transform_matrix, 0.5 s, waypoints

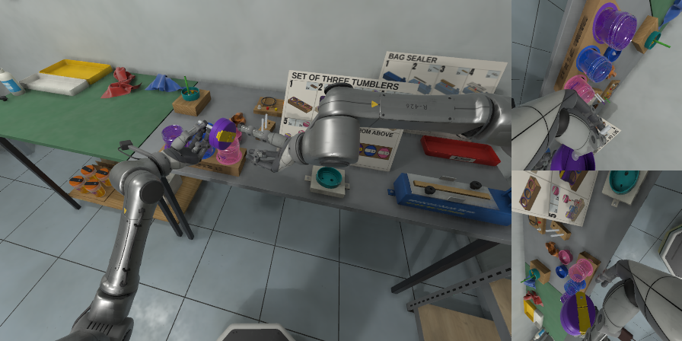R 554 16 240, 47 88 -3, 19 -13 -97, 101, tips 9 -7 134, 26 109 136, 7 110 135, -11 43 71. L 636 143 223, 60 -63 48, -45 23 86, 3, tips 17 -39 134, 25 -58 136, 7 -59 136, -11 -47 60. Base. Camera 133 -1 608, 66 0 -75, 0 -100 0
right matrix: 0.863 0.186 0.470 0.554 -0.451 -0.134 0.882 0.016 0.227 -0.973 -0.031 0.240; gripper: 0.101; thumb: 0.009 -0.007 0.134; index: 0.026 0.109 0.136; middle: 0.007 0.110 0.135; ring: -0.011 0.043 0.071
left matrix: 0.658 -0.450 0.604 0.636 0.739 0.230 -0.633 0.143 0.146 0.863 0.484 0.223; gripper: 0.003; thumb: 0.017 -0.039 0.134; index: 0.025 -0.058 0.136; middle: 0.007 -0.059 0.136; ring: -0.011 -0.047 0.060
base: 0.000 0.000 0.000

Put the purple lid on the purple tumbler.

right matrix: 0.853 0.148 0.501 0.571 -0.492 -0.093 0.866 0.056 0.174 -0.985 -0.006 0.241
left matrix: 0.661 -0.425 0.618 0.637 0.744 0.266 -0.613 0.151 0.097 0.865 0.492 0.226; gripper: 0.000; thumb: 0.012 -0.059 0.126; index: 0.023 -0.047 0.131; middle: 0.006 -0.050 0.132
